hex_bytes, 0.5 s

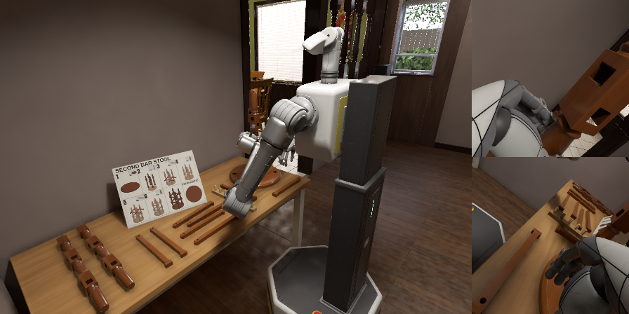R 296 698 1547, 0 100 0, -70 0 -72, 62, tips 12 12 134, 25 90 135, 7 90 135, -11 91 132. L 89 492 1451, 67 26 70, 72 0 -69, 28, tips 15 -26 134, 25 -69 135, 7 -71 134, -11 -71 131. Base. Camera 1411, -2 39 92, 100 4 0

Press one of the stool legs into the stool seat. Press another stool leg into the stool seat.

8008008008008008006698008008008008008008008008008008008007CD7FC80881B7B67F3DF8800800800800800800800800800800800800800800800
